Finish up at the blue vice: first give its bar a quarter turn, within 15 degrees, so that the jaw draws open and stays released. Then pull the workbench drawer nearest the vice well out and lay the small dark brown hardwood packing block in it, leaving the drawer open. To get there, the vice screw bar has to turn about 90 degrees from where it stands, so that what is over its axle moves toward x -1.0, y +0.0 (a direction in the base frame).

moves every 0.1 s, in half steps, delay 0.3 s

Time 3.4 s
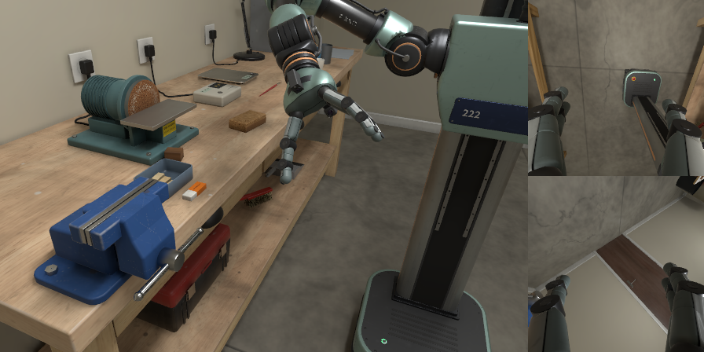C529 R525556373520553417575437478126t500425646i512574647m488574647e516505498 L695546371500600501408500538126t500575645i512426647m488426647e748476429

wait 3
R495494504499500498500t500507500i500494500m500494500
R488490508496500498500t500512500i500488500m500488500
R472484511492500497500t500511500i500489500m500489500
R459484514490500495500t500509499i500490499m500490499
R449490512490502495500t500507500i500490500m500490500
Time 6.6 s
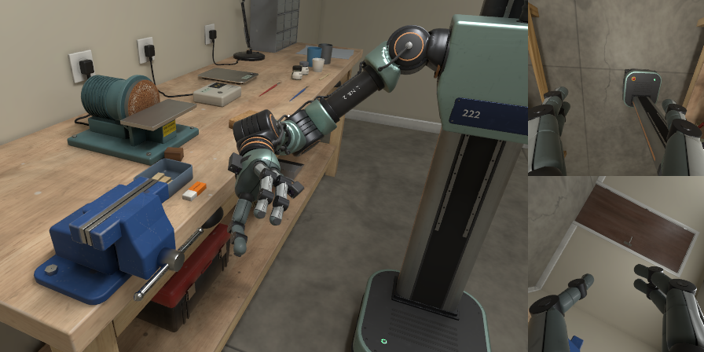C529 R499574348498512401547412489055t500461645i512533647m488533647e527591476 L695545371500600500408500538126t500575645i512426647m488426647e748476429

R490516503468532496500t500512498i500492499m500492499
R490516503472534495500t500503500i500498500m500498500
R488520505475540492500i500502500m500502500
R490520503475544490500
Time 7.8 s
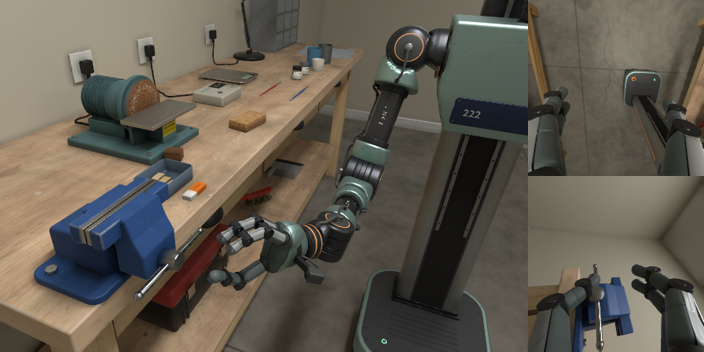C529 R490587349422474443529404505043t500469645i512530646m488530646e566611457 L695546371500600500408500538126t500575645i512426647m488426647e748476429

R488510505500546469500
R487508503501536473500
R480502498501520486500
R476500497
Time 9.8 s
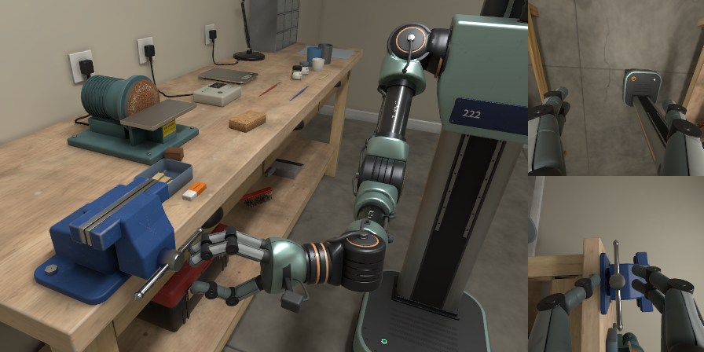C529 R482592348401500486500400499043t500469645i512530646m488530646e569597431 L695546371500600501408500538126t500575645i512426647m488426647e749476429

R455496481t500504500i500496500m500496500
R457498484t500504501i500496501m500496501
R463496487t500504500i500496500m500496500
R471498491t500505500i500495500m500495500
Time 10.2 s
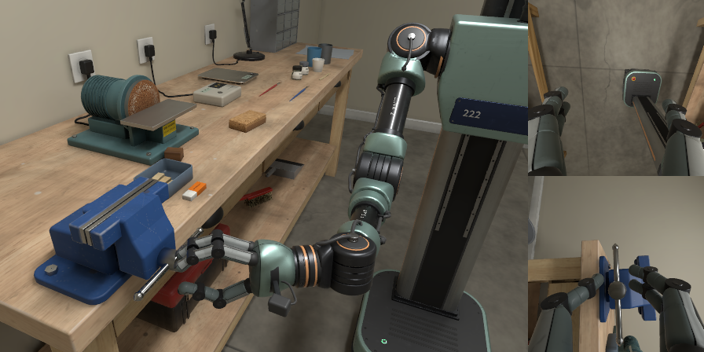C529 R476591346401500486500400500033t500475645i512525646m488525646e565593428 L695546371500600501408500538126t500575645i512426647m488426647e749476429

R480498496t500501500i500499500m500499500
R489498499t500505498i500496499m500496499
Rt500503500i500497500m500497500
R500498503t500504500i500496500m500496500
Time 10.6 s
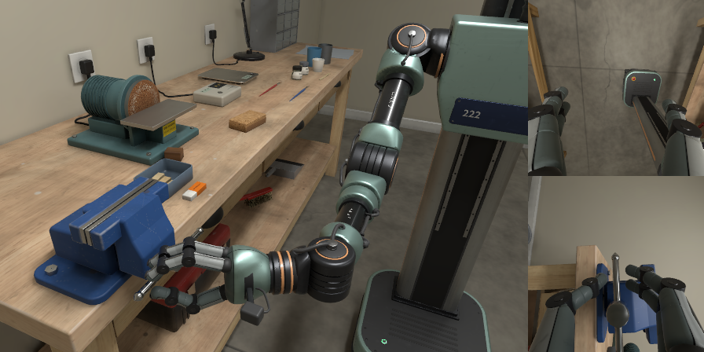C529 R468591342401500486500400500023t500480645i512520646m488520646e559586423 L695546371500600501408500538126t500575645i512426647m488426647e749476430

Ri500496501m500496501
Rt500504500i500496500m500496500
R500498503t500504500i500495500m500495500
Rt500504501i500495500m500495500
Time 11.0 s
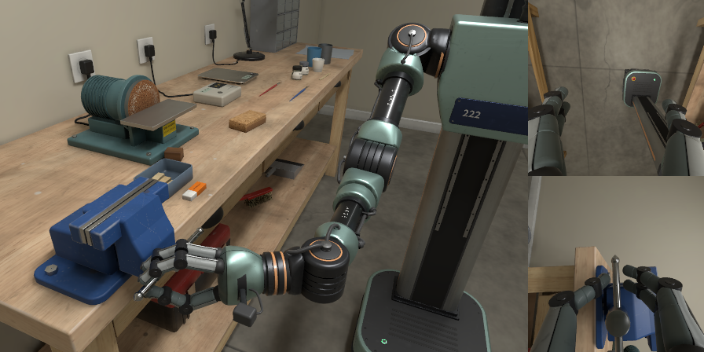C529 R467591342401500486500400500016t500484645i512517646m488517646e558585422 L695546371500600501408500538126t500575645i512426647m488426647e749476430

Rt500504500i500495500m500495500
Rt500502500i500500499m500495500
Rt500499500m500495500
Rt500502499i500497499m500499499
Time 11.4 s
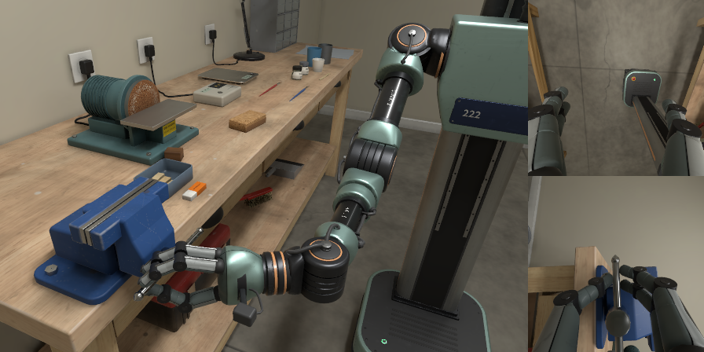C529 R467591342401500486500400500007t500488645i512512647m488512647e558585423 L695546371500600501408500538126t500575645i512426647m488426647e749476430

R500496503494498500500t500507497i500492498m500496498
R500494503489498499500t500513494i500488496m500493496
R501490504479500497500t500516493i500487495m500491496
R503484503469500495500
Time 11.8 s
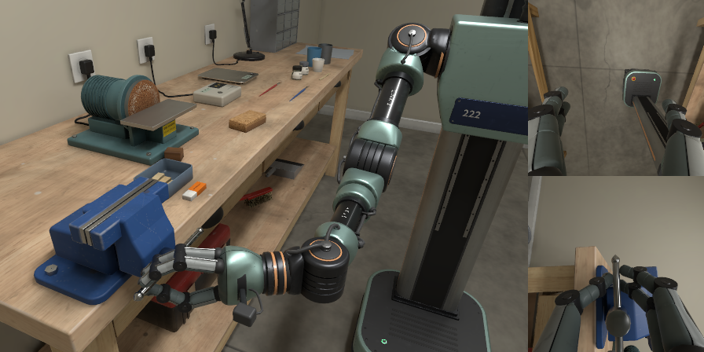C529 R467591342401500486500400500004t500488646i512513646m488507647e558585423 L695546371500600501408500538126t500575645i512426647m488426647e749476430

R504478505458500494500m500494497
R505476506452500493500
R505474509451500492500
R508474512448500492500i500490496m500496499
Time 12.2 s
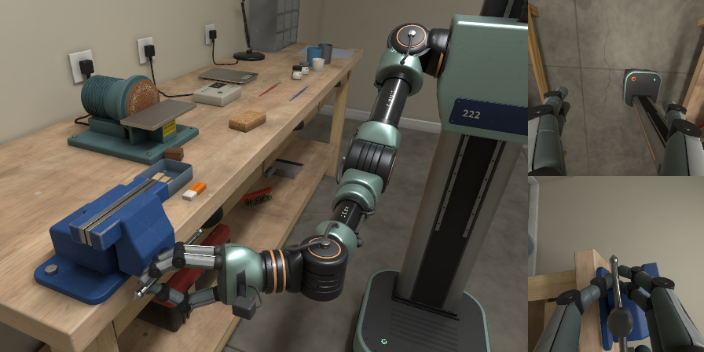C529 R466591342401500485497401514000t500490645i512510646m488504645e558586423 L695546371500600501408500538126t500575645i512426647m488426647e749476430

R509472513449500493500
R510472515448500492500
R510474518448500492500
R511478519449500493500
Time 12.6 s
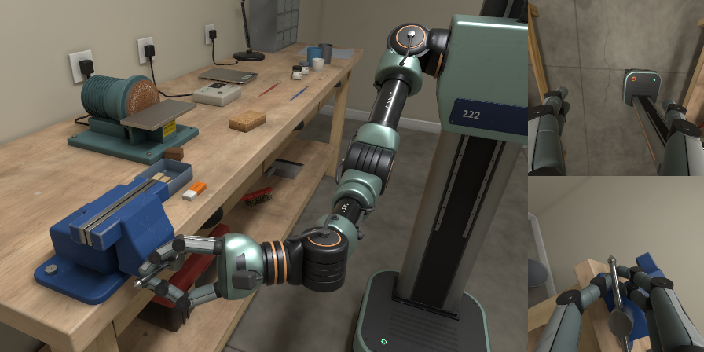C529 R467587343401501484492412547000t500489646i512508646m488503644e558587425 L695546371500600501408500538126t500575645i512426647m488426647e749476430

R511480519449500493500
R513482521448500492500
R514484522450500490500
R515488524450500490500
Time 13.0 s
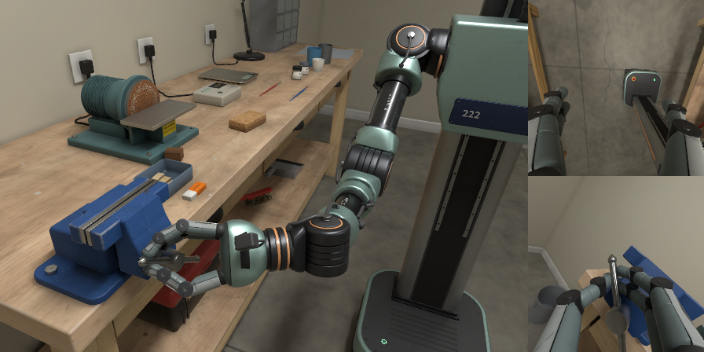C529 R467583345401501483487435575000t500489646i512508646m488503645e559590427 L695545371500600501408500538126t500575645i512426647m488426647e749476430

R515490524451500492500
R515492524454500492500t500514492i500491496m500494496
R514496522458498491500
R514498520464498491500t500513494i500490496m500491496
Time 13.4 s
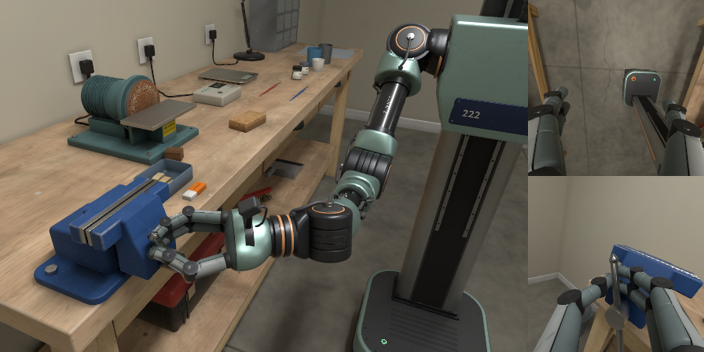C529 R469580349402500482483468593000t500491645i512508646m488504646e560594430 L695545371500600501408500538126t500575645i512426647m488426647e749476430

R513500515474500494500t500510495m500490495
R511500509485500497500
R510500505493500498500t500508496m500488495
R510500502497500500500
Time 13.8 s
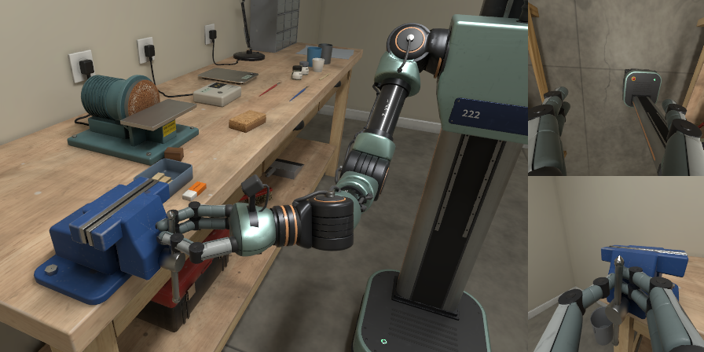C529 R470579353402500481481498598000t500496643i512507645m488505645e560597434 L695545371500600501408500538126t500575645i512426647m488426647e749476430

R508500501
hold
Ri500492497m500488494
R509498498503500500500
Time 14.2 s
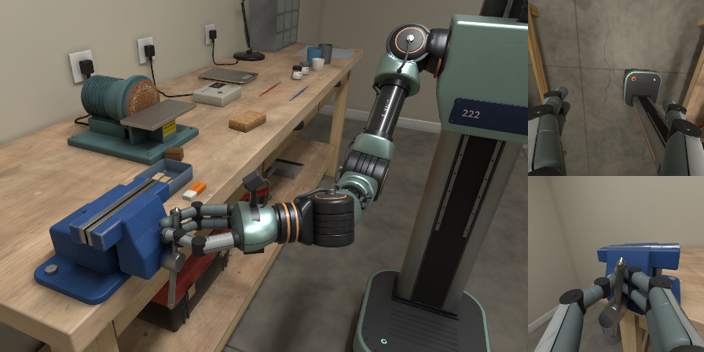C529 R471579354402500482482506598000t500496643i512505645m488505646e560598435 L695545371500600501408500538126t500575645i512426647m488426647e749476429

R507498496507500502500
R505500493513500502500
R505500490518500503500t500508497
R504500489521500503500t500509496
R505500488521500503500
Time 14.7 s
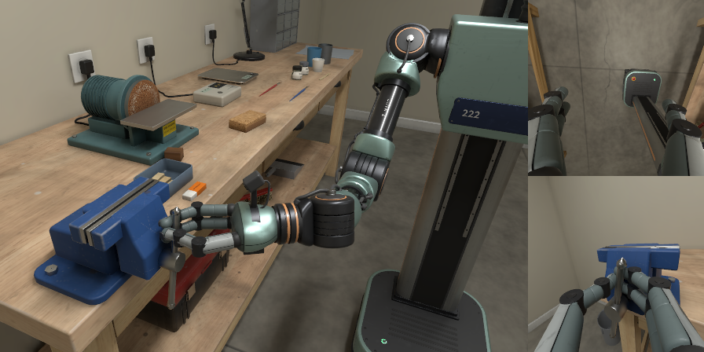C529 R471579354402500482482505598000t500496643i512505645m488505646e560598435 L695545371500600500408500538126t500575645i512426647m488426647e749476429

R504500489515500503500i500490496m500490496
R506500492510500502500t500508496
hold
R507500496i500489495
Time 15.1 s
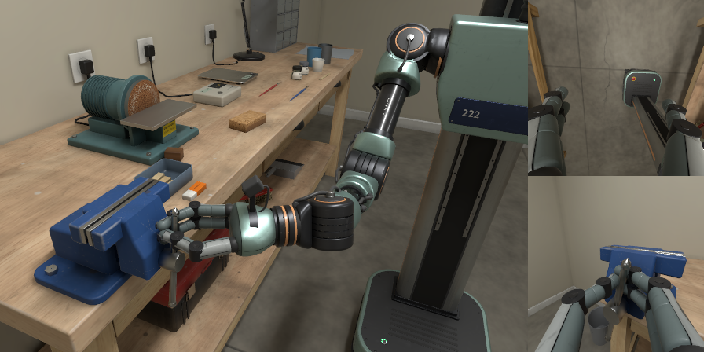C529 R470580352402500482482491598000t500498643i512506646m488504645e560597433 L695545371500600500408500538126t500575645i512426647m488426647e749476429

hold
hold
R503498500500500500500
hold
hold
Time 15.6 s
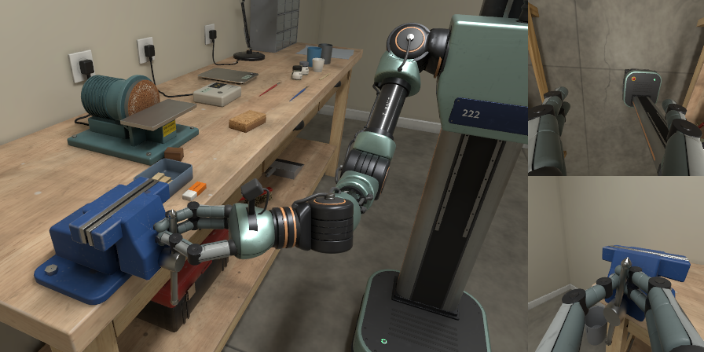C529 R470580352402500482482487598000t500499643i512507646m488505646e560596433 L695545371500600500408500538126t500575645i512426647m488426647e749476429

hold
Rt500507496i500490496m500491496
Rt500499499i500498498m500499498
Rt500488502i500507500m500509500
Rt500483503i500512501m500513501
R504498502i500512501m500512502
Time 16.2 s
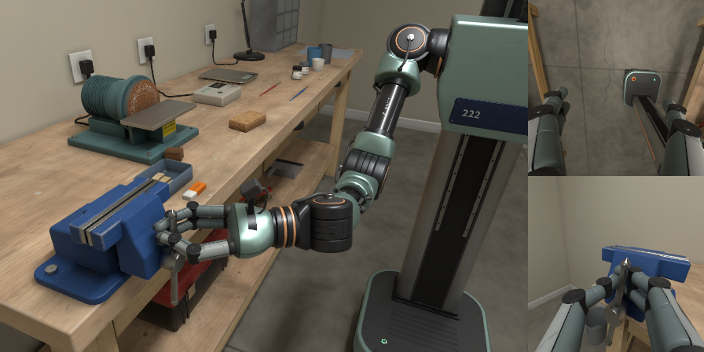C529 R470579352402500482482488598000t500499643i512506646m488504646e560596433 L695545371500600500407500538126t500575645i512426647m488426647e749476429

Ri500509501m500508501
Ri500503500
Rm500504500 L500498503
R500500503t500494500i500504500m500510501
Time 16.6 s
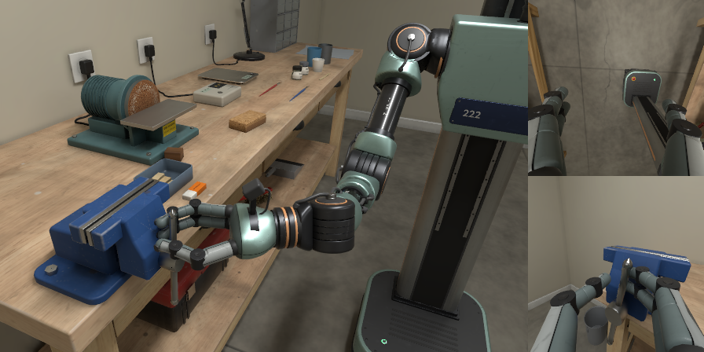C529 R470579351402500482482487598016t500483645i512517647m488515646e560596433 L695546371500600501408500538126t500575645i512426647m488426647e749476430

R505502503t500489500i500510500m500518501
R514502507502500499500m500520501
R524502516503500500500m500518500
R535502528506500500500m500514500
R547512539510504499500m500506500
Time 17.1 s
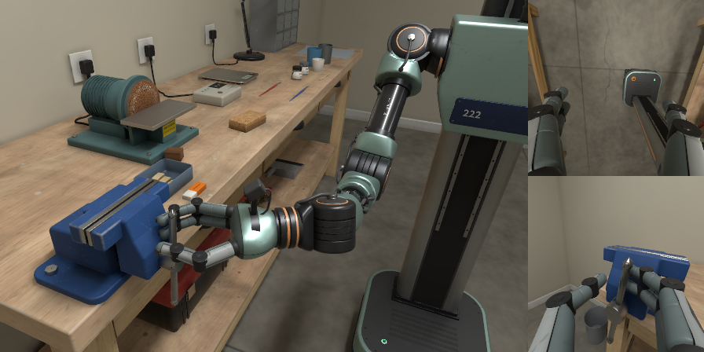C529 R471579351402500482482487598028t500476646i512523647m488520646e560596433 L696546371500600501408500538126t500575645i512426647m488426647e749476429

R551522551518508500500m500496501
R549536563530512501500m500492501
R538546573537514500500
R528554579543518498500
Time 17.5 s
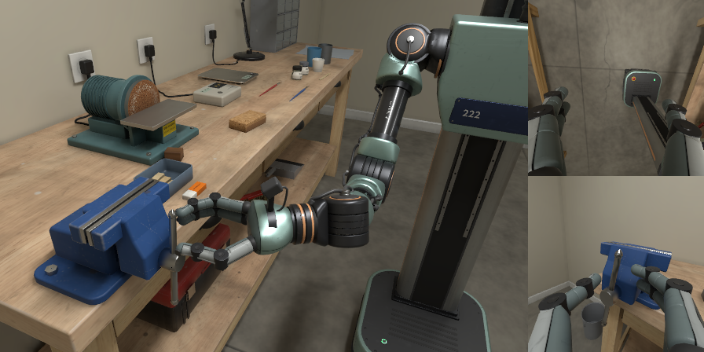C529 R478581356401501483483483597046t500470646i512529647m488538646e566601437 L695546371500600501408500538126t500575645i512426647m488426647e749476429

R521558582546520498500m500498500 L497498503
R516560584548520498500
R513558583547520497500
R513558583547520497500
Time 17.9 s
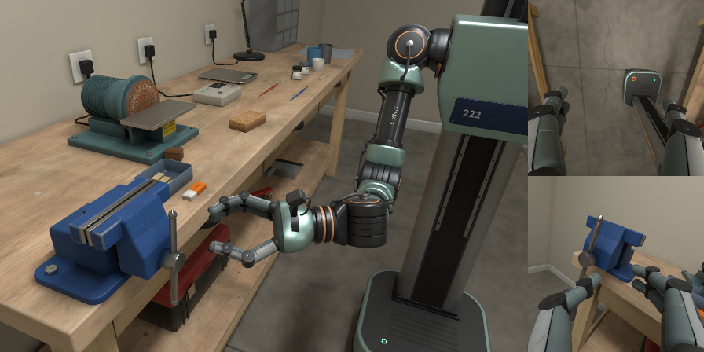C529 R487590370400505493492459591042t500470646i512529647m488530647e574609446 L696546371500600501408500538126t500575645i512426647m488426647e749476429

R513560586547520497500
R513558586547518497500
R513558586547518494500
R514560588549518492500
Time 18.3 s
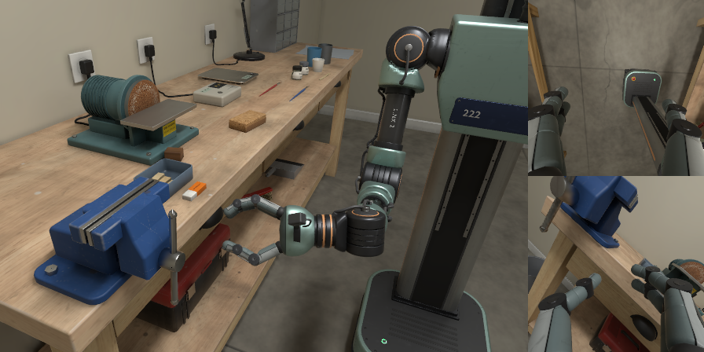C529 R490603388401507509502430572042t500470646i512529647m488529647e578613455 L695546371500600501408500538126t500575645i512426647m488426647e748476429

R515558585546516492500
R515558585546516492500
R512554582545514491500
R504548575539512490500
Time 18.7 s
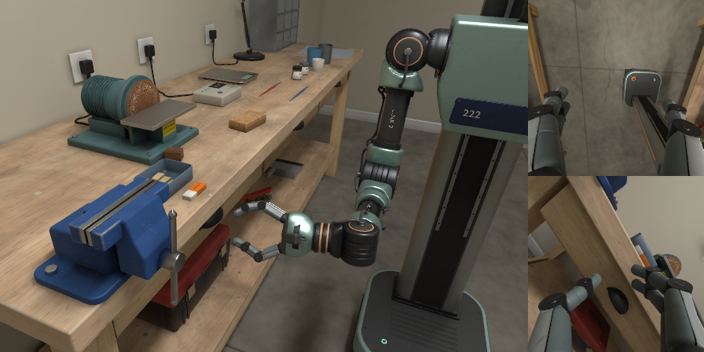C529 R493616406403505524506410543042t500470646i512529647m488529647e580616466 L695546371500600501408500538126t500575645i512426647m488426647e748475429

R496542569533512493500
R487528553523508496500
R483516536516506497500
R481506521
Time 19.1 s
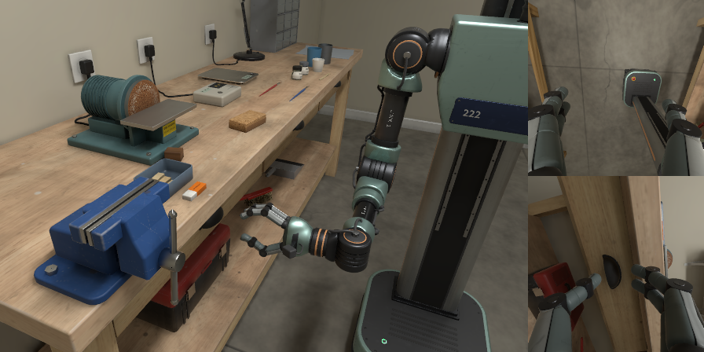C529 R496627423406502534502401512042t500470646i512529647m488529647e581618476 L695546371500600501408500538126t500575645i512426647m488426647e748475429

R487500509
R493498504
hold
hold
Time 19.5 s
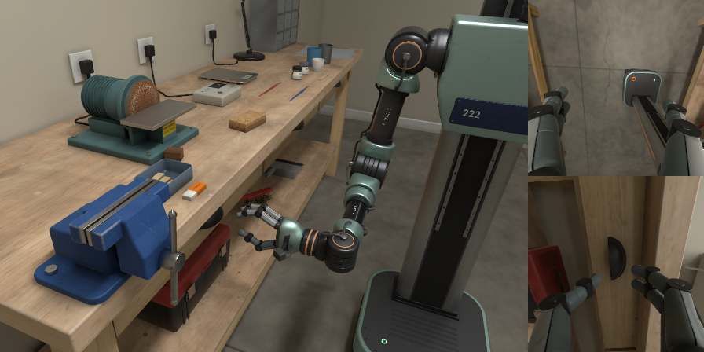C529 R493631431408500538500400499042t500470646i512529647m488529647e577617481 L695546371500600501408500538126t500575645i512426647m488426647e748475429

hold
hold
hold
R502500499
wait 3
R493498504
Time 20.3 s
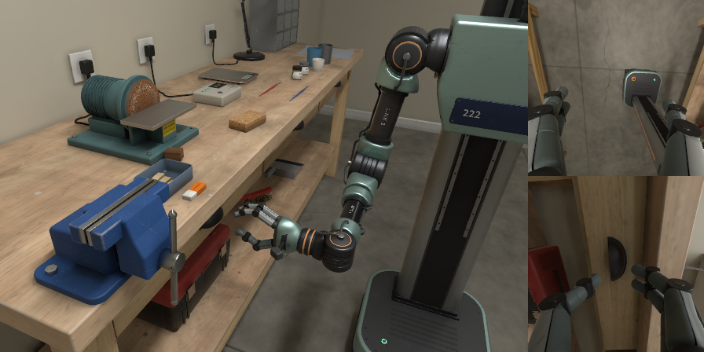C529 R492631432408500538500400500042t500470646i512529647m488529647e577617481 L695546371500600501408500538126t500575645i512426647m488426647e748475429

R482498507
R466500513
R455500518
R450500519
R455500518
